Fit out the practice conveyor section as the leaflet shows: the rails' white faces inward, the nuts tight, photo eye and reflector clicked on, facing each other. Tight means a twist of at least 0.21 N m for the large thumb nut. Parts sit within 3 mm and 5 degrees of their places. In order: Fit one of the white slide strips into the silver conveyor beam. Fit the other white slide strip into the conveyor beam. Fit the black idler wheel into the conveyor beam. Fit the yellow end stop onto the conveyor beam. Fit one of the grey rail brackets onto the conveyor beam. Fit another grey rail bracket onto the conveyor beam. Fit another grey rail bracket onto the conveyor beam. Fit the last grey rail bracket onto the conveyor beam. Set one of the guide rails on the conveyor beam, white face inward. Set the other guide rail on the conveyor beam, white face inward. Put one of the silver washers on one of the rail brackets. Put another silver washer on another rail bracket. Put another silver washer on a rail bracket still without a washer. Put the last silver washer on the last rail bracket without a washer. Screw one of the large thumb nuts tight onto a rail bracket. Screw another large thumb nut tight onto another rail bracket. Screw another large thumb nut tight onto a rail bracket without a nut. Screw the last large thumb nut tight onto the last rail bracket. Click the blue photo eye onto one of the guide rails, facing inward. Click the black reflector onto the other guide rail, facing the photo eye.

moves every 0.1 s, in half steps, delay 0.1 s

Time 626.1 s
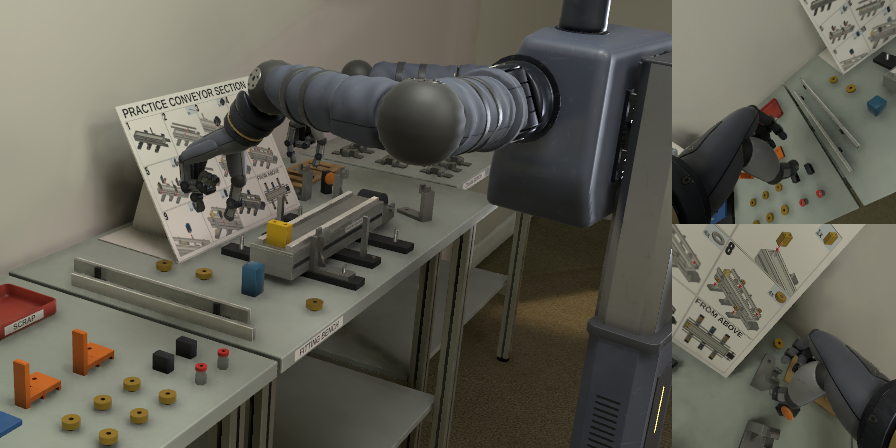C519 R497645771500600500409500541023t515520625i515573626m506544574r490540566l478539560e597590743 L467612586500600500586500449022t515479624i515428625m506456574r490460566l478461560e530556505

R500506500t500506500i500493500
R500506500
Ri500493500
R500502500t500505500i500493500
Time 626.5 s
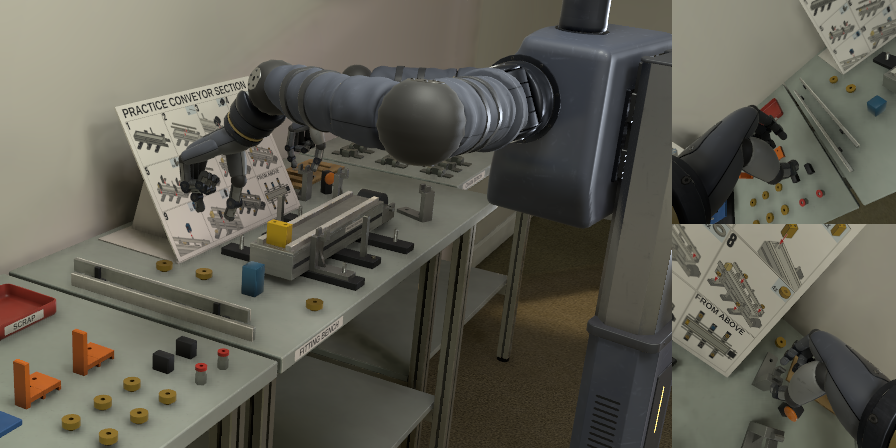C519 R497647771500600500409500541016t515524625i515568626m506544574r490540566l478539560e597591743 L467612586500600500586500449022t515479624i515428625m506456574r490460566l478461560e530556505

Rt500505500i500493500
Rt500505500i500493500
Rt500501500i500496499
Rt500506498i501491497m500500499r500500499l501500499
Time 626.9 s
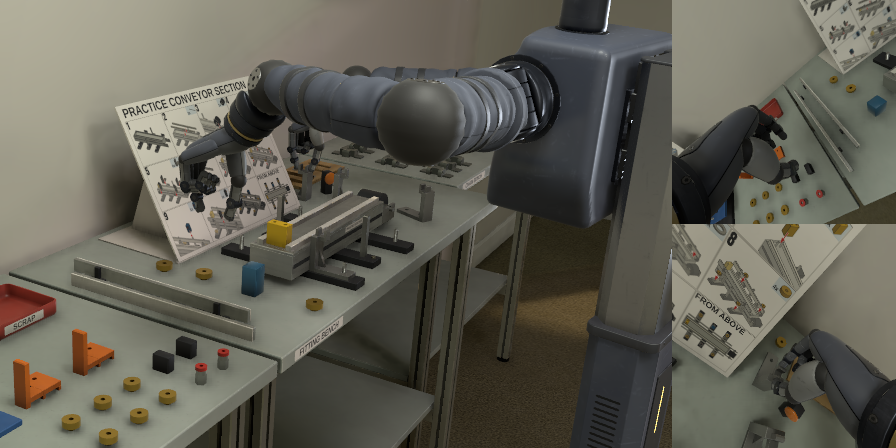C519 R497647771500600500409500541010t515528625i515562627m506544574r490540566l478539560e597591743 L467612586500600500586500449022t515479624i515428625m506456574r490460566l478461560e530556505

Rt501512496i502486495m500500497r500500497l501500497
Rt501516495i502485495
Rm500500497r500500497l501500497
Rt501516496m500500497r500500497l501501497
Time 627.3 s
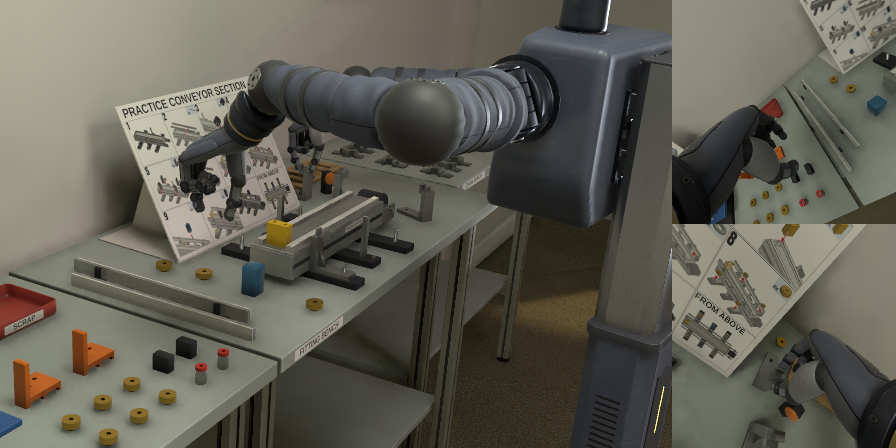C519 R497647771500600500409500541008t515528624i515560626m506544572r490540564l479539557e597592743 L467612586500600500586500449022t515479624i515428625m506456574r490460566l478461560e530556505

Ri503485495m500500497r500500497
R500490500m500500497r500500497l500500498
R500474500m500500497r500500497l500500498
R504450496
